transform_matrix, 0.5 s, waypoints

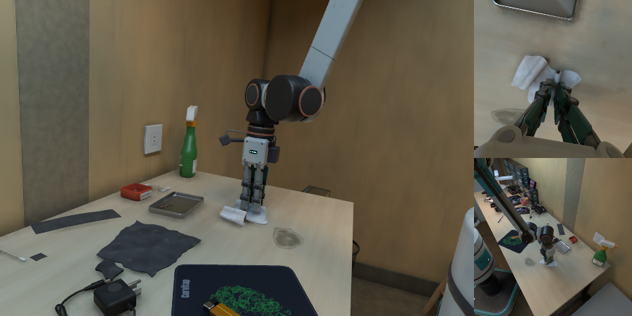R 591 63 33, 0 0 -100, 71 -70 0, 12. Camera -51 430 296, 88 -43 -21, -42 -90 10
matrix: 0.704 0.710 0.004 0.591 0.710 -0.704 0.003 0.063 0.005 0.001 -1.000 0.033; gripper: 0.012

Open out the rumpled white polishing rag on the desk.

matrix: 0.705 0.709 0.004 0.591 0.709 -0.705 0.004 0.063 0.006 0.000 -1.000 0.029; gripper: 0.000
